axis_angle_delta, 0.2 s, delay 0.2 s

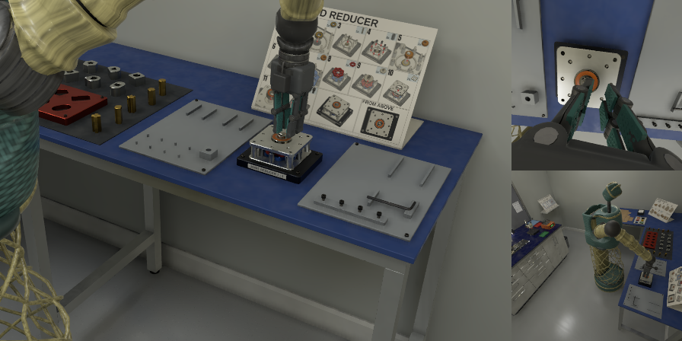R 672 -250 102, 0 0 -100, 9 -100 0, 22. Base. Camera -329 -1062 722, 64 58 -50, 69 -72 5

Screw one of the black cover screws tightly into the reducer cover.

position: -2.8 -8.0 -1.6; rotation: 0.00 0.01 1.00 17.3
base: 0.0 0.0 0.0
